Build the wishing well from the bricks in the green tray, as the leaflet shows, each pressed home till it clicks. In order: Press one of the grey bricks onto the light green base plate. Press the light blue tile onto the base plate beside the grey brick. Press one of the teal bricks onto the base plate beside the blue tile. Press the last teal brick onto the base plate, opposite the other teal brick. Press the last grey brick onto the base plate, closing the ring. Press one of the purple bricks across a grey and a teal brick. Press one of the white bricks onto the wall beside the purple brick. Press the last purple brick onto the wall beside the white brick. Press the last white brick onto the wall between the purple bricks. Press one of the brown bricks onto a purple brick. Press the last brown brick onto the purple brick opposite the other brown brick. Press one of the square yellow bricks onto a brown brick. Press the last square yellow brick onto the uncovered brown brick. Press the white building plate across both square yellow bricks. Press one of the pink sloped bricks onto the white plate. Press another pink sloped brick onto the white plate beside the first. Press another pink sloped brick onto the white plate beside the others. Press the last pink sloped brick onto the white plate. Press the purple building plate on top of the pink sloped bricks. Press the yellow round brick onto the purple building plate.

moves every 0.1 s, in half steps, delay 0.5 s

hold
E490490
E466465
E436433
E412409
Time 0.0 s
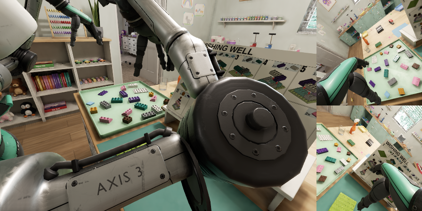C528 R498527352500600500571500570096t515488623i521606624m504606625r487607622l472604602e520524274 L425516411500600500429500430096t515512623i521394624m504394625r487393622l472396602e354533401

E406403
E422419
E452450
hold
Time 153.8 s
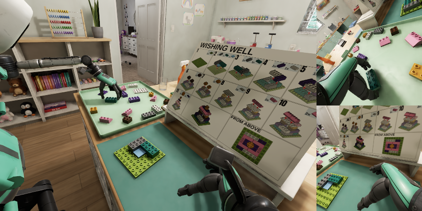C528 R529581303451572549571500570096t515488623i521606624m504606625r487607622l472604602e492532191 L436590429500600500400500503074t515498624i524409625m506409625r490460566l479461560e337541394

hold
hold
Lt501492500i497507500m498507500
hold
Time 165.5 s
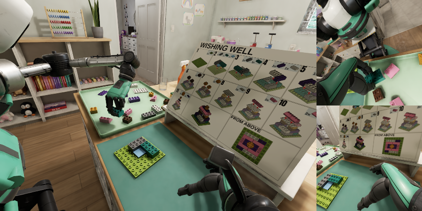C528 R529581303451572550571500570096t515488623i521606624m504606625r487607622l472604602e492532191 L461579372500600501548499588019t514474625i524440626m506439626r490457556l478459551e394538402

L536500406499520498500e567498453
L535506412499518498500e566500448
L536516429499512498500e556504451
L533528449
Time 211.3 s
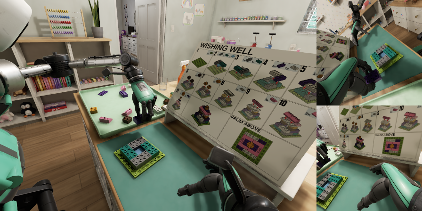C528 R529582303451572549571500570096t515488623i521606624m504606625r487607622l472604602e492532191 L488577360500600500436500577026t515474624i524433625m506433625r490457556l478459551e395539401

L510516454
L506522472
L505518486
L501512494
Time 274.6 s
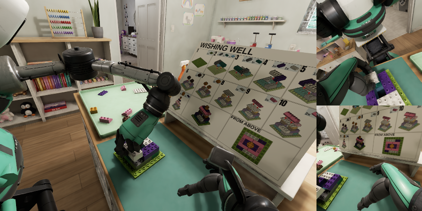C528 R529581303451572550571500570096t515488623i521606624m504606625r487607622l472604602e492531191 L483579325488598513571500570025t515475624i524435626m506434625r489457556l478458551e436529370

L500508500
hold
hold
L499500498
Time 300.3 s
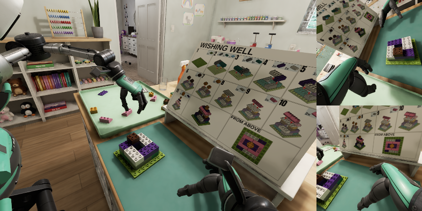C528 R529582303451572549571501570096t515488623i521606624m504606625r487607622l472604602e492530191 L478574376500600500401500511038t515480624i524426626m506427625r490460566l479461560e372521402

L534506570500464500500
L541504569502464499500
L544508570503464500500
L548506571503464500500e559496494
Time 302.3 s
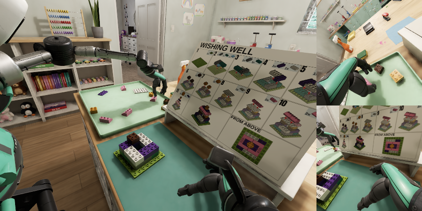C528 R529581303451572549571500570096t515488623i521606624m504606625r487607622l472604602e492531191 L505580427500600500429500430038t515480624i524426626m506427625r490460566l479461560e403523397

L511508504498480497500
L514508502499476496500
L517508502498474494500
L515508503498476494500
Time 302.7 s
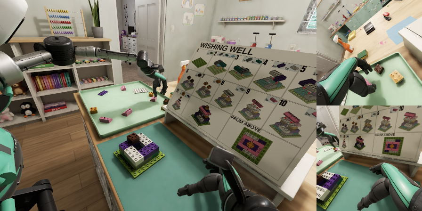C528 R529581303451572549571500570096t515488623i521606624m504606625r487607622l472604602e492531191 L505580428500600500430500428038t515480624i524426626m506427625r490460566l479461560e404523396

L515510503496476495500
L514510502496474495500
L514508502499476496500
L511506501499482496500e522500486
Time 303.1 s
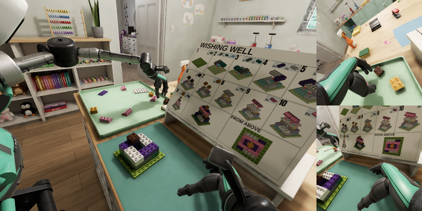C528 R529581303451572549571500570096t515488623i521606624m504606625r487607622l472604602e492531191 L509582428504600498444501417038t515480624i524426626m506427625r490460566l479461560e409524394

L508512501499488498500
L508516501499492498500
L507520502
L507512502
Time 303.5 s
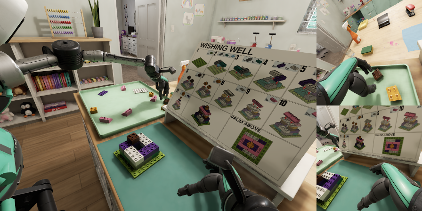C528 R529581303451572549571500570096t515488623i521606624m504606625r487607622l472604602e492531191 L512584429508600497459500409038t515480624i524426626m506427625r490460566l479461560e413526392

L503506500
hold
hold
hold
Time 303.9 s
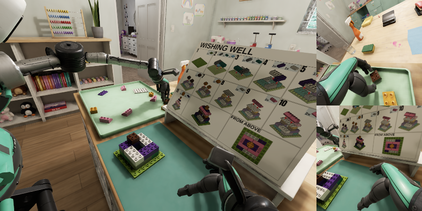C528 R529582303451572549571500570096t515488623i521606624m504606625r487607622l472604602e492531191 L514587429510599496467500406038t515480624i524426626m506427625r490460566l479461560e417527389

hold
L499502498
L496504495
L497506492
L497506492
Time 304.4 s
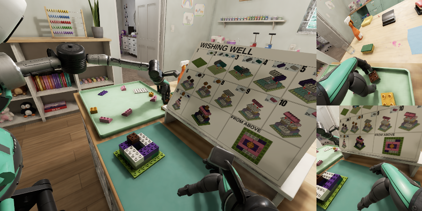C528 R529581303451572549571500570096t515488623i521606624m504606625r487607622l472604602e492531191 L514588429510599497467500406038t515480624i524426626m506427625r490460566l479461560e418529389

L497506492
L494506492
L494504492
L497504492
L497504492
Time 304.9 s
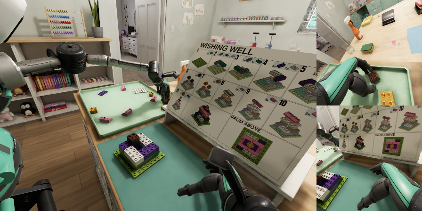C528 R529581303451572549571500570096t515488623i521606624m504606625r487607622l472604602e492531191 L514589428510599497466500406038t515480624i524426626m506427625r490460566l479461560e418529389

L498504494
hold
L499500498
L499500498
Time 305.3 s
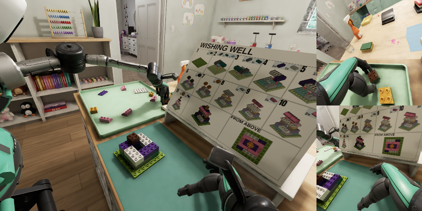C528 R529581303451572549571500570096t515488623i521606624m504606625r487607622l472604602e492531191 L513591427510599497467500406038t515480624i524426626m506427625r490460566l479461560e416529390

hold
hold
L503500500500498500500
L507500499500496500500
L508500501500496500500
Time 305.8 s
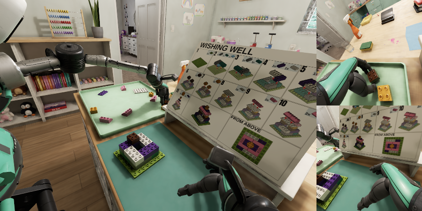C528 R529581303451572549571500570096t515488623i521606624m504606625r487607622l472604602e492531191 L513592426510599497467500406038t515480624i524426626m506427625r490460566l479461560e416529390

L508500501500496500500
hold
hold
hold
hold
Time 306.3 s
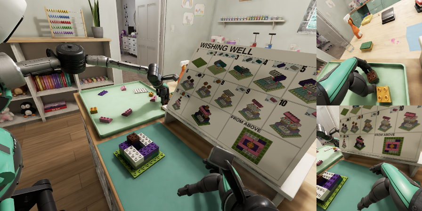C528 R529581303451572549571500570096t515488623i521606624m504606625r487607622l472604602e492531191 L514592426510599497469500405038t515480624i524426626m506427625r490460566l479461560e418529389

hold
L498496501
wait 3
L500498500t500495500i499507499m500504500
L500496500
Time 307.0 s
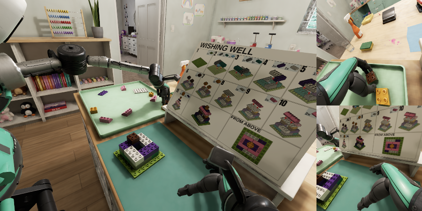C528 R529581303451572549571500570096t515488623i521606624m504606625r487607622l472604602e492531191 L514592426510599497469500405038t515480624i524426626m506427625r490460566l479461560e418530388

Lt500495500m500504500
Lt500499500i500502500m500504500
Lt500501500i500499500m500504500
Lm500501500
Lt500493499i500502500l500500499
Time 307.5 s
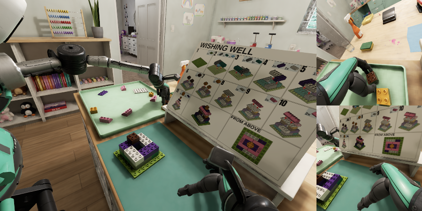C528 R529581303451572549571500570096t515488623i521606624m504606625r487607622l472604602e492531191 L514591426510599497470500405033t515478624i524430625m506429625r490460566l479461560e418529388

Lt501486497i500505499m500502499r500500497l501500498
Lt501483496i499507498m500506498l501500497
Lt501486496i499507498r500500497
Lt501487497i499508498m500508497r500500497l501499497
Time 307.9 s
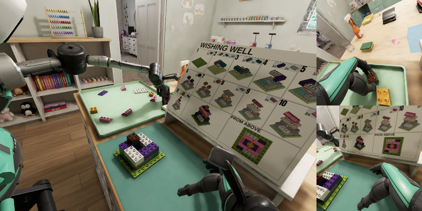C528 R529581303451572549571500570096t515488623i521606624m504606625r487607622l472604602e492531191 L514591426510599497470500405030t515478625i524432625m506433625r490460566l479461560e418529388

hold
Lr500500497l501500498
Lr500499497l500500498
hold
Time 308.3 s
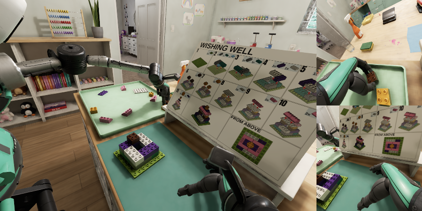C528 R529581303451572549571500570096t515488623i521606624m504606625r487607622l472604602e492531191 L514591426510599497469500405027t515474624i524432625m506431625r490460563l479461557e418529388

Lt501486497r500499497l500500498
hold
Lr500499498l500499498
hold
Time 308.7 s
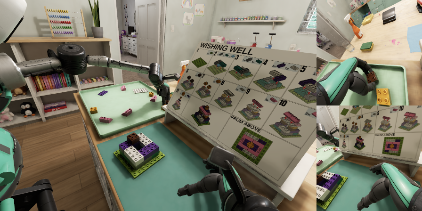C528 R529581303451572549571500570096t515488623i521606624m504606625r487607622l472604602e492531191 L514591426510599497469500405027t515474624i524432625m506432625r490460561l479461555e418529388

L499494498
L499490498r500499499l500499499
L500484500
L500478500
L500472500
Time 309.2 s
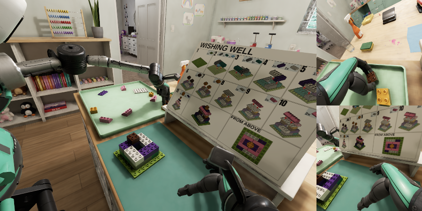C528 R529581303451572549571500570096t515488623i521606624m504606625r487607622l472604602e492531191 L514591426510599497469500405027t515474624i524433625m506432625r490458557l479460552e418529388

L500472500
L500482500
hold
hold
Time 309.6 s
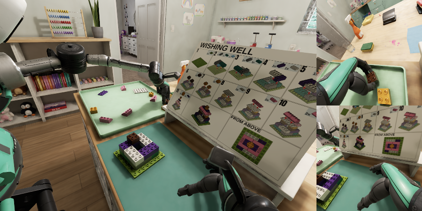C528 R529581303451572549571500570096t515488623i521606624m504606625r487607622l472604602e492531191 L514588426510599497470500405027t515474624i524433625m506432625r490457556l478459551e418528389

hold
hold
Re497512500 L493494498t503479494i499511498m499510497e491502512
L486486495t503475492i498513497m499512496
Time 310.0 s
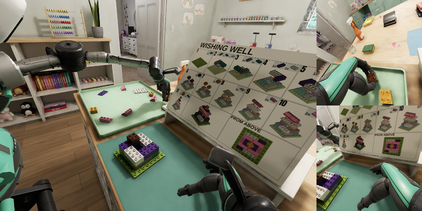C528 R529581303451572549571500570096t515488623i521606624m504606625r487607622l472604602e492531191 L514584426510599497470500405027t515474624i524433625m506432625r490457556l478459551e418527389

L473478491t503474492l500499500
L463460488i498513496m500512495
L458468485500510500500
L461478485500520500500
L469490489498528501500
L474496490498532501500
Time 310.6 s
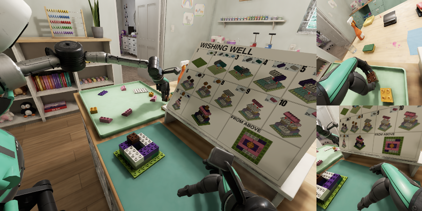C528 R529582303451572549571501570096t515488623i521606624m504606625r487607622l472604602e492532191 L513583425510599497470500405026t515474624i524433625m506433625r490457556l478459551e414525392

L475498491500536500500
L475498491500536500500e454498516
L474498493500534500500
L474500490497534500500
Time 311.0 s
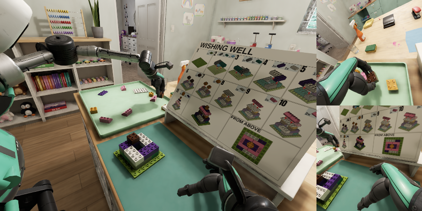C528 R529581303451572550571500570096t515488623i521606624m504606625r487607622l472604602e492532191 L504577422510599497461501408026t515474624i524433625m506433625r490457556l478458551e402522397

L476496486499536498500
L476498478500536500500
L477494467500534500500
L477494454498534501500
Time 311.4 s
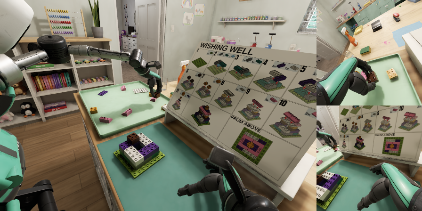C528 R528582303451572549571501570096t515488623i521606624m504606625r487607622l472604602e492533191 L499577420508600495438501421026t515474624i524433625m506433625r490457556l478458551e393522401

L479494448498534501500e471498502
L479492448498534501500
L479490448500534500500
L479494448499536498500
